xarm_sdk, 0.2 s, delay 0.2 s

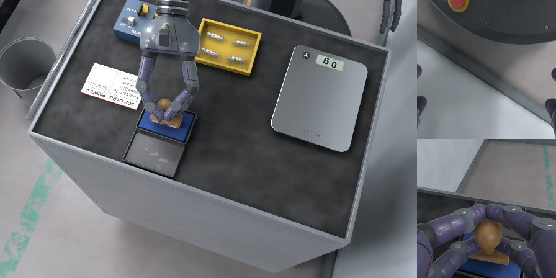R 431 -679 1038, 72 -43 -55, -51 -86 0, 0, tips 22 -8 175, 22 6 175, -22 16 175, -22 -13 175. L 133 306 436, 9 0 -100, -97 21 -9, 151, tips 22 87 176, 22 -87 176, -22 -87 176, -22 87 176. Camera 770 -781 1821, -30 18 -94, 44 90 3
right.set_servo_cartesian([430.6, -679.0, 1037.9, 179.9, -56.7, -30.9])
right.set_gripper_position(0)
right.move_thumb(22.1, -7.7, 174.9)
right.move_index(22.1, 6.1, 174.9)
right.move_middle(-22.1, 15.9, 175.3)
right.move_ring(-22.1, -12.8, 175.4)
left.set_servo_cartesian([132.6, 306.1, 436.0, -174.9, 0.9, -102.3])
left.set_gripper_position(850)
left.move_thumb(22.1, 87.4, 176.0)
left.move_index(22.1, -87.2, 176.1)
left.move_middle(-22.1, -87.2, 176.1)
left.move_ring(-22.1, 87.2, 176.0)

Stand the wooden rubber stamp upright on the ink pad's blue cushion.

right.set_servo_cartesian([430.9, -678.2, 1030.9, 179.9, -56.7, -30.9])
right.move_thumb(22.1, 2.2, 170.2)
right.move_index(22.1, -9.4, 167.1)
right.move_middle(-22.1, -0.9, 168.3)
right.move_ring(-22.1, 4.2, 168.0)
left.set_servo_cartesian([132.5, 306.2, 435.9, -174.8, 0.9, -102.3])
